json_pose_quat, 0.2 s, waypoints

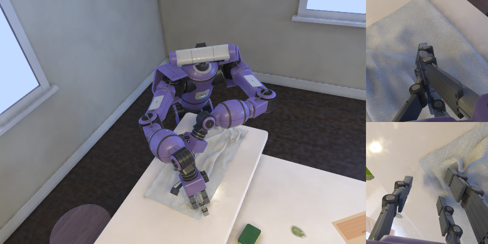R 809 -285 36, 29 15 -95, -96 2 -29, 51. L 584 -304 37, 23 -63 -74, -94 -34 0, 0. Camera 1471 -482 1111, -73 18 -66, 32 94 -10
{"right": {"position": [0.809, -0.285, 0.036], "rotation": [0.155, -0.697, 0.698, -0.051], "gripper": 0.051}, "left": {"position": [0.584, -0.304, 0.037], "rotation": [0.206, 0.764, -0.537, 0.293], "gripper": 0.000}}

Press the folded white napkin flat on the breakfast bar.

{"right": {"position": [0.817, -0.286, 0.033], "rotation": [0.161, -0.697, 0.697, -0.052]}, "left": {"position": [0.584, -0.303, 0.034], "rotation": [0.206, 0.764, -0.537, 0.292]}}
